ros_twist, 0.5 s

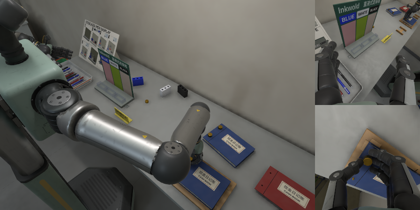R 418 -471 56, 0 0 -100, 64 -77 -1, 18, tips 0 -18 145, 23 12 145, 0 18 147, -23 10 145. L 300 399 262, 54 -66 -51, -71 -69 13, 126, tips 0 76 145, 23 -74 147, 0 -74 147, -23 -74 147. Base. Camera -13 -738 900, 47 52 -71, 72 -70 -4

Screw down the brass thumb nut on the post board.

right_twist: {linear: {x: 0.001, y: 0.001, z: 0.005}, angular: {x: 0.00, y: 0.01, z: 1.85}}
right_gripper: {position: 0.027}
right_thumb: {thumb_x: 0.000, thumb_y: -0.015, thumb_z: -0.001}
right_index: {index_x: 0.000, index_y: 0.015, index_z: 0.000}
right_middle: {middle_x: 0.000, middle_y: 0.014, middle_z: 0.000}
right_ring: {ring_x: 0.000, ring_y: 0.014, ring_z: 0.000}
left_twist: {linear: {x: 0.000, y: 0.000, z: 0.000}, angular: {x: 0.00, y: 0.00, z: 0.00}}
left_gripper: {position: 0.126}
left_thumb: {thumb_x: 0.000, thumb_y: 0.000, thumb_z: 0.000}
left_index: {index_x: 0.000, index_y: 0.000, index_z: 0.000}
left_middle: {middle_x: 0.000, middle_y: 0.000, middle_z: 0.000}
left_ring: {ring_x: 0.000, ring_y: 0.000, ring_z: 0.000}
cmd_vel: {linear: {x: 0.000, y: 0.000}, angular: {z: 0.000}}
